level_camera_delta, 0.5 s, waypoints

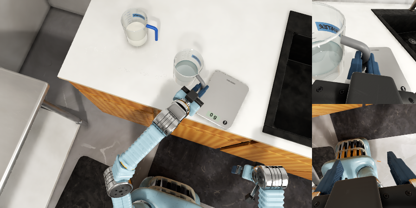R 355 1017 -47, 0 100 0, 95 0 -31, 94. L 169 883 276, 64 38 67, 72 1 -70, 13. Camera 1950, -1 97 23, 100 1 0

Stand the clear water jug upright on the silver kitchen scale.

R500500499500500500500 L620510440501516501487
